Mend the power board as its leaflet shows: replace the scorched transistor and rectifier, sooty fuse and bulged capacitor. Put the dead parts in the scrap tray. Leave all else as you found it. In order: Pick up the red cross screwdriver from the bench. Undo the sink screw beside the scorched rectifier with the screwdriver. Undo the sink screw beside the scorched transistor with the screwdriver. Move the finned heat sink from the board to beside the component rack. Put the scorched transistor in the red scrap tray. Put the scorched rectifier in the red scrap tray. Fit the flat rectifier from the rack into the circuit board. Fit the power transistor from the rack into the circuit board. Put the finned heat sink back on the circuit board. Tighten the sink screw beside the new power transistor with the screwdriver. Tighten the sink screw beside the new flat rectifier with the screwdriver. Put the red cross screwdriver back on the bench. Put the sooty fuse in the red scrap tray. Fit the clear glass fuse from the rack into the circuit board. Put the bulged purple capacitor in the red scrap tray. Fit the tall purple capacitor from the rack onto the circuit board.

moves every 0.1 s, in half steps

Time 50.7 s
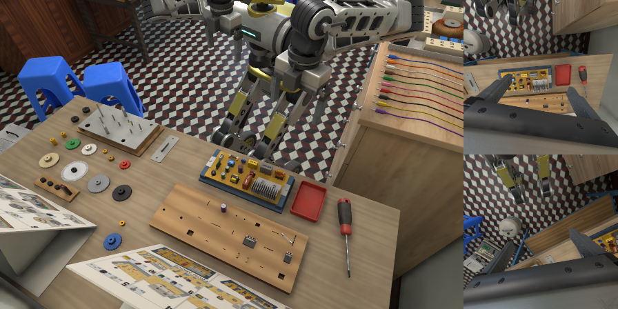C551 R491619451500600500571500430110e437596485 L535613376500600500571500430110e596576410

hold
R500496500 L500496500
R500484500e500484500 L500484500e500484500
R500468500e500468500 L500468500e500468500
R500456500e500458500 L500456500e500458500
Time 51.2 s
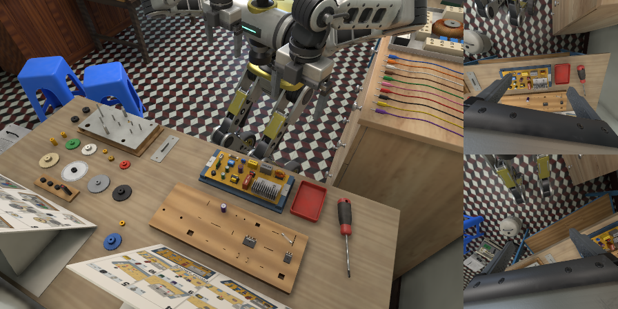C551 R491614451500600500571500430110e437592485 L535608376500600500571500430110e596573410

R500448500e502452500 L500448500e498454502
R500450500e502452500 L500450500e498454502
R500456500e500458500 L500458500e500458500
R500460500e500460500 L500460500e500458500
R502462500e500460500 L500462500e500460500
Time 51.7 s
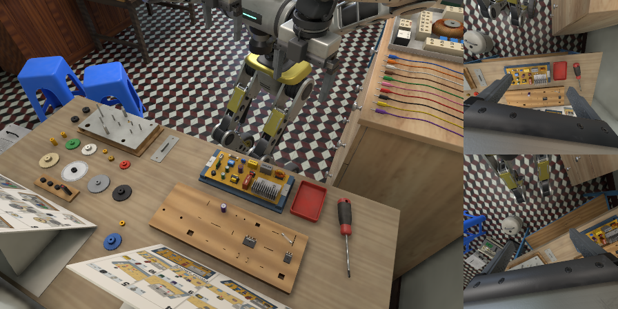C551 R491601451500600500571500430110e437580485 L535596376500600500571500430110e596561411

R502462500e500460500 L500460500e500460500
R500462500e500460500 L500462500e500460500
R500462500e500462500 L500462500e500460500
R500468500e498466500 L500468500e502464498
R500480500e496476500 L500480500e504474496
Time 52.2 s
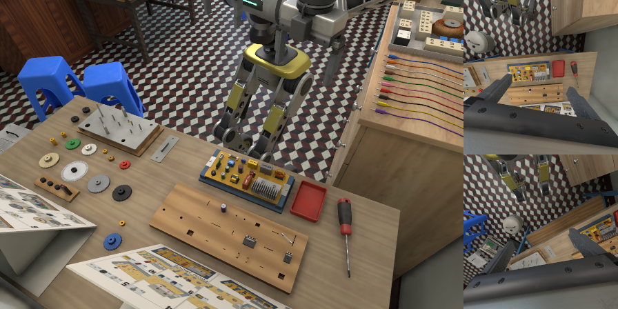C551 R491591451500600500571500430110e437570485 L535586376500600500571500430110e596550411

hold
hold
hold
hold
hold
B500500503
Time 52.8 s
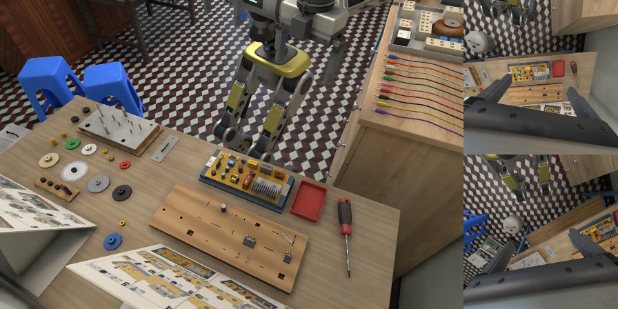C551 R491591451500600500571500430110e437568485 L535586376500600500571500430110e596549410

B500500513
R500500500 B500500528
L502500500 B500500542
L504500500 B500500553
R502500500 B500500562
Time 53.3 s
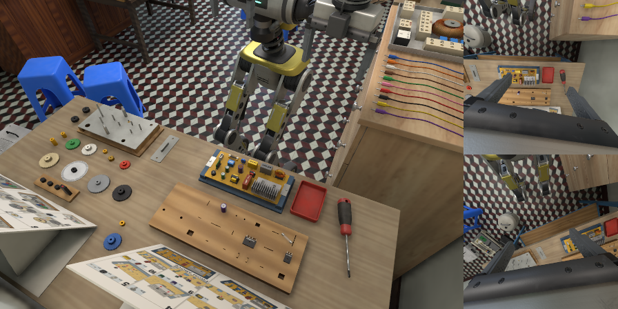C551 R498591446500600500579500439110e440568474 L551586378500600500579500439110e607549419

L502500500 B500500569
B500500573
B500500573
B500500570
B500500564
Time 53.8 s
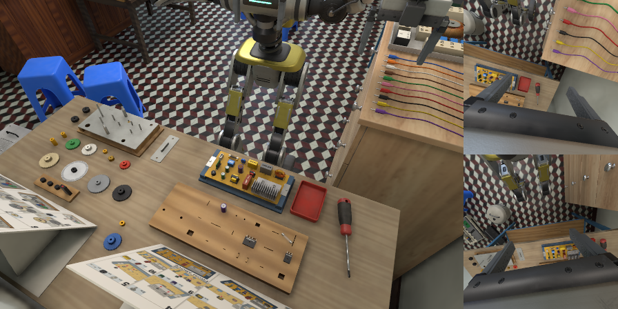C551 R518591439500600500593500464110e452568451 L588586389500600500593500464110e629549442

B500500555
B500500544
B500500531
L498500500 B500500517
R498500500 L496500498 B504500505
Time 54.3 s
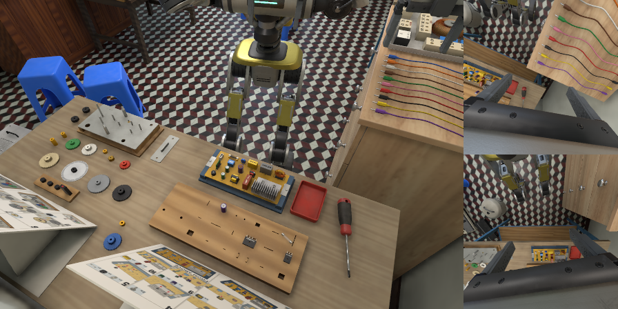C551 R526591438500600500597500476110e462568440 L602586397500600500597500476110e637549457

B517500499
B533500499
B544500501
B545500501
B537500501
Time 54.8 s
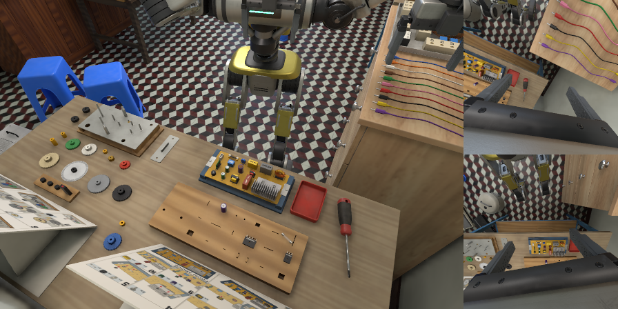C551 R521591419500600500597500476110e457568423 L597586377500600500597500476110e633549440

B522500500
hold
hold
B499500500
B502500500
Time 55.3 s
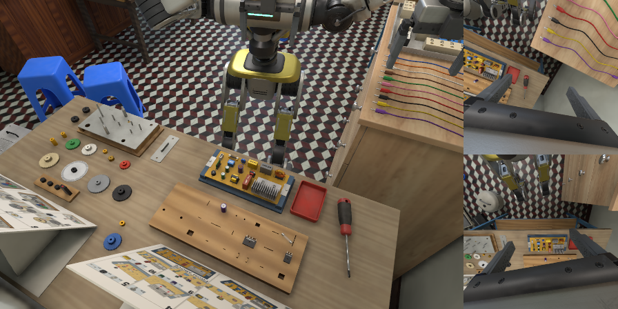C551 R521591416500600500597500476110e456568418 L596586375500600500597500476110e631549435

B504500500
B505500500
B506500500
B507500500
B507500500
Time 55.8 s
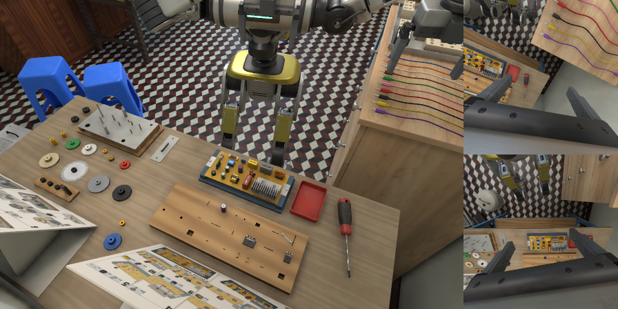C551 R520591413500600500597500476110e455568415 L595586371500600500597500476110e631549432

B508500501
B508500501
B509500500
B510500500
B510500500
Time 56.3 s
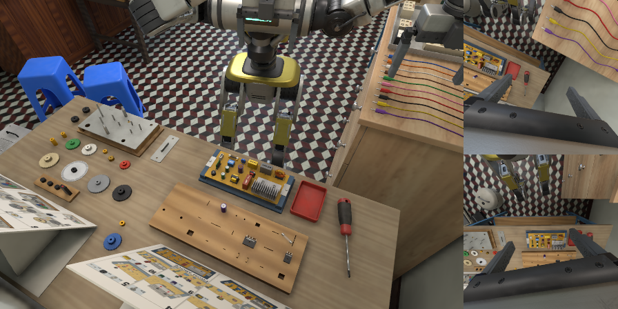C551 R519591409500600500597500476110e454568411 L594586367500600500597500476110e630549428

B510500500
B510500500
B511500500
B511500500
B511500500
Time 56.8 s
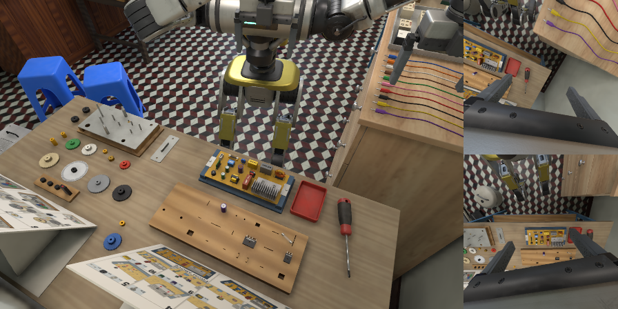C551 R517591403500600500597500476110e453568405 L593586361500600500597500476110e628549422

B510500500
B510500500
B510500500
B510500500
B510500500
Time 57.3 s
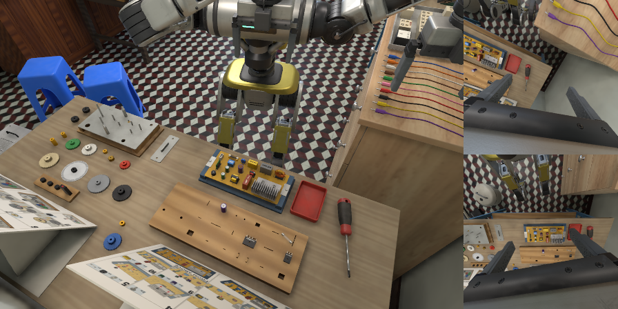C551 R516591398500600500597500476110e452568400 L592586356500600500597500476110e627549417

B510500500
B509500500
B508500500
B507500501
B507500501
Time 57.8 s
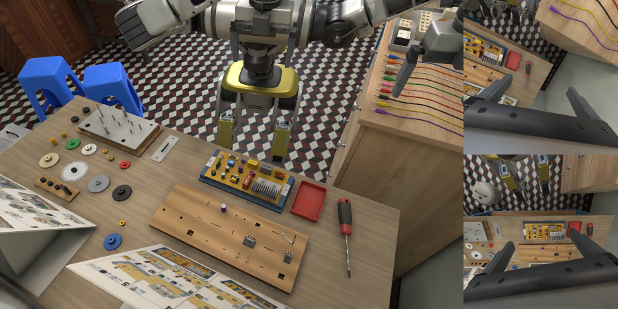C551 R515591394500600500597500476110e451568395 L591586352500600500597500476110e626549412

B506500500
B505500499
B504500500
B504500500
hold
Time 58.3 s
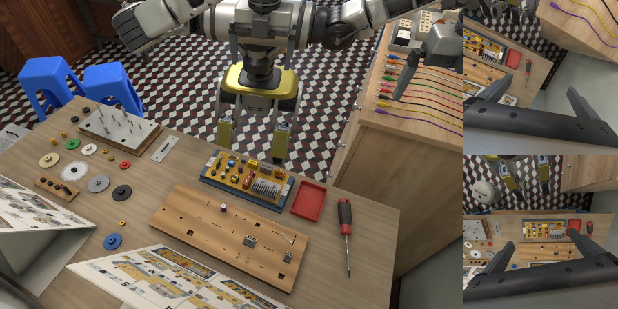C551 R514591391500600500597500476110e450568392 L590586349500600500597500476110e625549410

B502500500
hold
hold
hold
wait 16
L495514493500500500460
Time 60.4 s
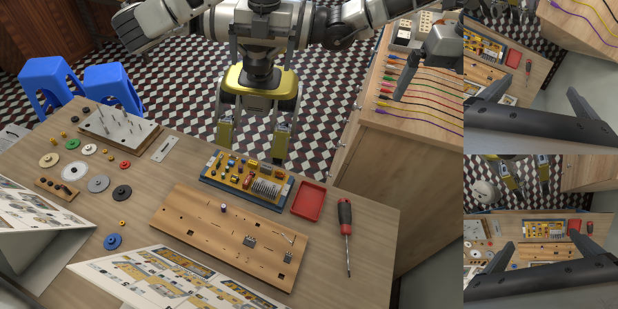C551 R514591391500600500597500476110e450568392 L590586349500600500597500476110e625549409

L489530487500500500460
L484548480502498500460
L482560476502498500475
L481566474502498500500
L481570474502498500500
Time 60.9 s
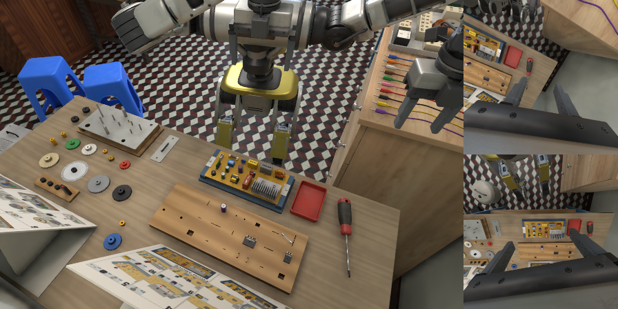C551 R514591391500600500597500476110e450568392 L586597344500600501597500477055e623550404

L478570476
L478570478502498500500
L478570476
L477568473502498500500
L479566474
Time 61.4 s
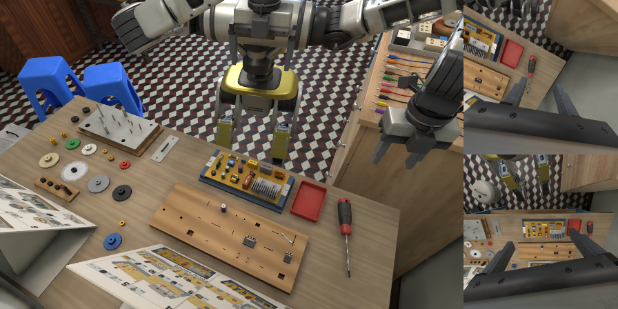C551 R514591391500600500597500476110e450568392 L580618337500600504598500479055e619552394

L478568476500498500500
L480568476500498500500
L478570476502498498500
L479568474
L479566474502498500500
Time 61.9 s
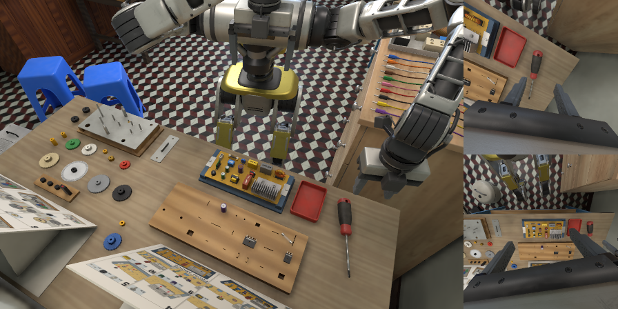C551 R514591391500600500597500476110e450568392 L574635331502600506598500481055e611557383

L481566474
L479566474500498500500
L482554478500498500500
L489538487
L494520495
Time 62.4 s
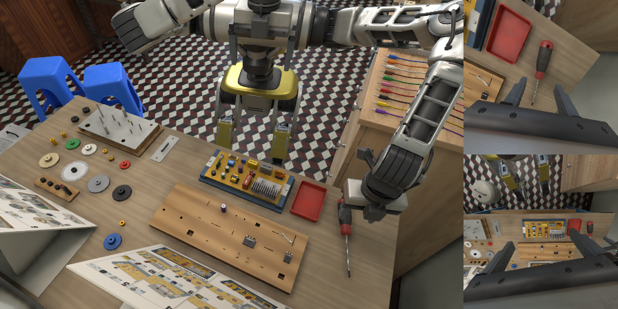C551 R514591390500600500597500476110e450568392 L569653324501600507598500482055e603564374

hold
hold
hold
L500508500
L500518500
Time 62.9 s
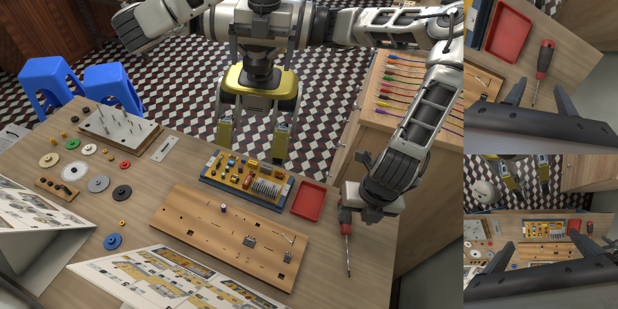C551 R514591391500600500597500476110e450568392 L569654324501600507598500482055e603565374

L500530500
L500538502
L500542504
L500542504
L500542504
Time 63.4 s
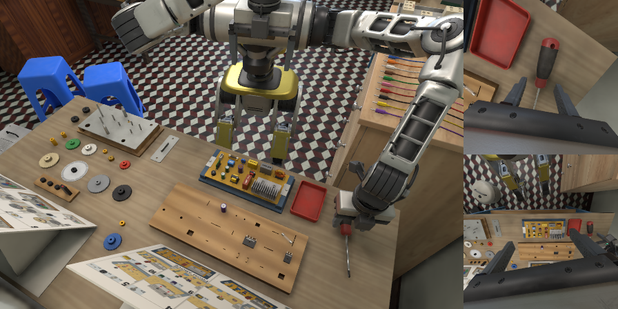C551 R514591391500600500597500476110e450568392 L569665325501600507598500482055e602569371

L502540504498500500500
L502534502
L502524502
L500512500
hold
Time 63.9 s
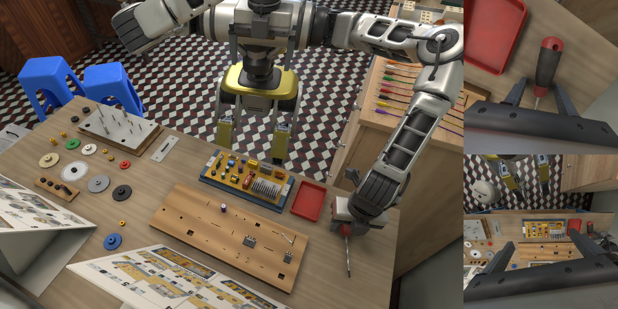C551 R514591391500600500597500476110e450568392 L569672325501600506598500482055e601573369

L500500500
hold
L500500500500500500460
L500500500500500500460
L500500500500500500460
L500500500500500500490
L500500500500500500490
L500500500500500500490
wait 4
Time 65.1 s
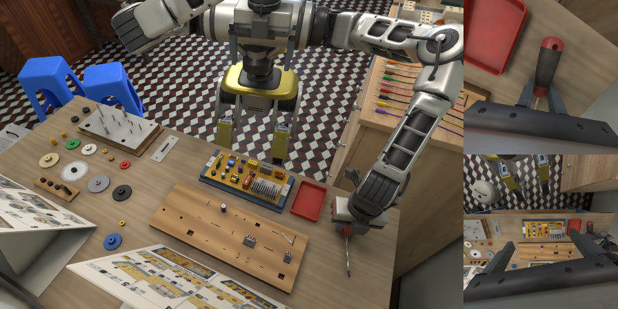C551 R514591391500600500597500476110e450568392 L569672325501600506598500482027e601573369

R500502496498502496460 L500484500
R501506492495504491460e479494506 L500468498
R499508490493506489460e467488513 L498448500
R497510486491508485481e460486514 L494436501
R500510484492508483500e456488516 L489436505502496502500
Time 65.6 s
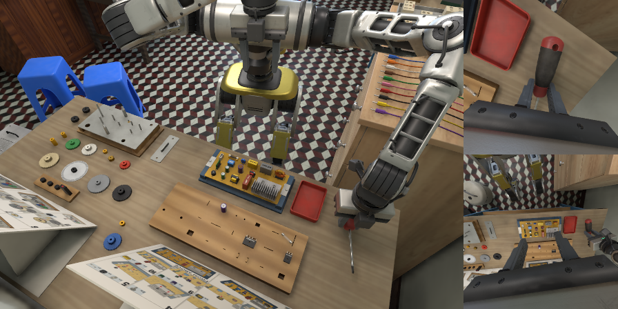C551 R514593388508600495596491472055e444567394 L568662325501600506598500482026e603568372

R498512482490510483500e458488518 L483442508506490503500
R500512482490510483500e460492518 L477450512508482501500
R500510484492508483500 L471456513510480503500
R498510484492508483500 L466460517512478503500
R500510482490510483500 L466462517512478503500e498498502
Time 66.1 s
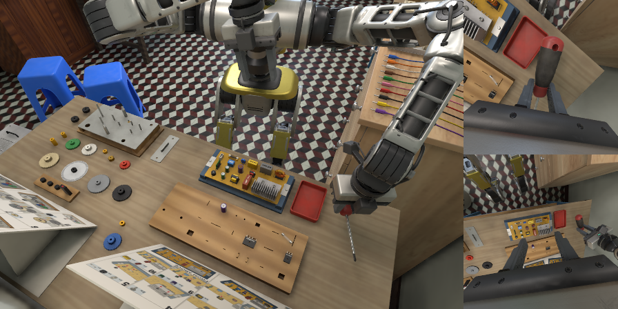C551 R514596384523596485590474466055e434567398 L562648329497599513600503498026e601562374

R500510484490510483500 L464462516510478503500
R499510486492508483500 L464462516510478503500
R498510484492508483500 L462462516510478503500e496494500
R496510483490510483500e474530503 L464464514510478503500e502504498
R498510484490510483500 L468470515512478503500
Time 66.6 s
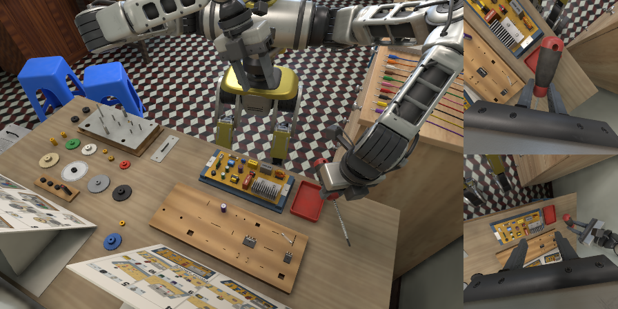C551 R513599379536590474581456461055e426573399 L552638333491597521598505519026e601561374

R498510484490508483500 L468474517512478503500
R498510484491508485500 L466478517510478503500
R498510484491508485500 L466480515510478505500e498502498
R498510482490510483500 L469482513510478505500e502512496
R498510484490510483500 L471484511510478503500
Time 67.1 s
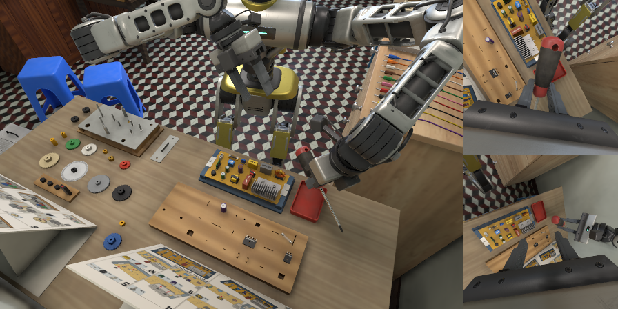C551 R513601374546580463570441460055e419581402 L543632337483595528592505540026e600561374

R495508485492508483500 L471484511510478503500
R496508483492508483500 L471482511510478503500
R498508484490508483500 L471484511512478503500e500506496
R498508484490510483500 L469482511512478505500e505514494
R496508483490510483500 L469484513510478505500
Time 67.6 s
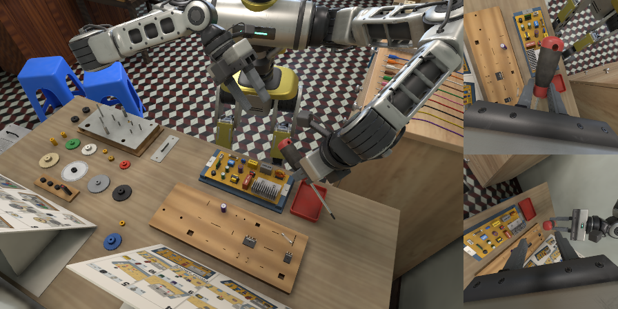C551 R512604370555568452556427461055e414588405 L535628340474591533581502558026e599562373

R496508483489508485500 L471484513510478503500
R496508483491508485500 L477486510508482503500
R498508484492510483500 L485488507506488503500
R498510484490510483500 L491492505
R498510482490508483500
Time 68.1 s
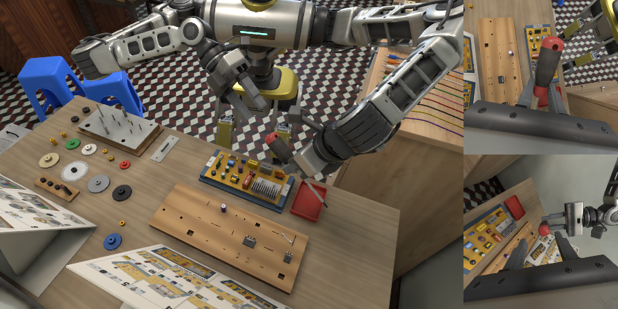C551 R511606366559555441541416464055e410597409 L530624343467588534572500569026e599561373

R504512478493506487500 L500500500
R510514477495506491500
R516514478497504494500
R516514480
R511510487
